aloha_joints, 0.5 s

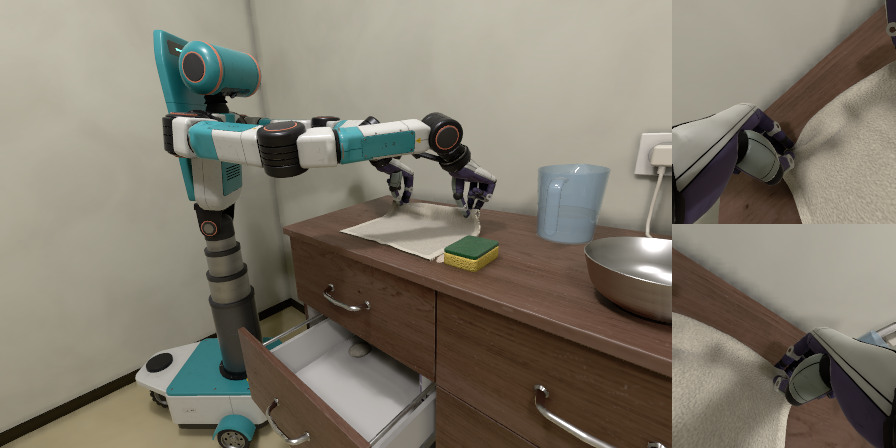R joints 87 35 -74 48 91 -57 -23, 755 -265 866, 1 1 -100, 86 51 1, 1, tips 16 41 121, 24 58 122, 6 57 122, -8 28 64, -17 31 57. L joints 92 -10 -90 60 51 -102 110, 614 -118 864, 0 0 -100, -73 -69 0, 3, tips 17 -41 119, 23 -59 122, 6 -59 121, -8 -28 64, -17 -31 56. Torso joints 300. Camera 514 -1040 1097, -10 95 -30, 99 8 -8
[1.613, -0.169, -1.569, 1.050, 0.889, -1.787, 1.922, 0.03, 0.017, -0.041, 0.119, 0.023, -0.059, 0.122, 0.006, -0.059, 0.121, -0.008, -0.028, 0.064, -0.017, -0.031, 0.056, 1.524, 0.608, -1.291, 0.837, 1.585, -0.990, -0.401, 0.01, 0.016, 0.041, 0.121, 0.024, 0.058, 0.122, 0.006, 0.057, 0.122, -0.008, 0.028, 0.064, -0.017, 0.031, 0.057, 0.300]

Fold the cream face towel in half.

[1.654, -0.177, -1.574, 1.086, 0.930, -1.804, 1.926, 0.00, 0.017, -0.047, 0.117, 0.023, -0.055, 0.121, 0.006, -0.056, 0.120, -0.008, -0.028, 0.063, -0.016, -0.031, 0.057, 1.540, 0.663, -1.289, 0.913, 1.583, -1.014, -0.371, 0.00, 0.016, 0.050, 0.118, 0.023, 0.052, 0.120, 0.006, 0.052, 0.120, -0.009, 0.028, 0.063, -0.016, 0.031, 0.058, 0.299]
